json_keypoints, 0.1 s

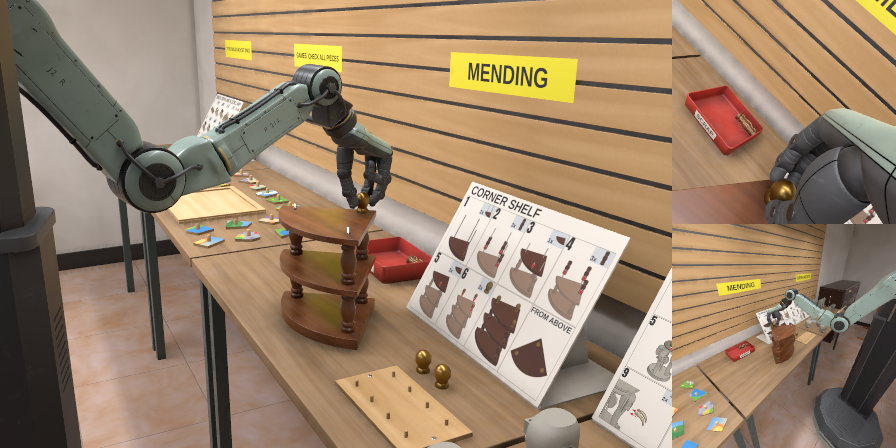R 382 -606 249, 1 0 -100, 46 -89 1, 19, tips 19 37 148, 31 74 150, 8 77 150, -13 51 69. Base. Camera -854 -305 576, 94 -19 -29, -20 -98 0
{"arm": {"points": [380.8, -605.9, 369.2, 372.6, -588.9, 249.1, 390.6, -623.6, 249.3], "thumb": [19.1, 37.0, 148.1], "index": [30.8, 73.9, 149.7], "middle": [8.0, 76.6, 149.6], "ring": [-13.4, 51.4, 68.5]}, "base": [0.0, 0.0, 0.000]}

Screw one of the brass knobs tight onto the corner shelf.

{"arm": {"points": [381.8, -606.3, 369.0, 377.7, -594.7, 249.0, 385.3, -618.1, 249.0], "thumb": [21.3, 51.9, 144.2], "index": [29.4, 67.2, 147.8], "middle": [8.0, 67.6, 146.6], "ring": [-13.4, 51.5, 68.4]}}
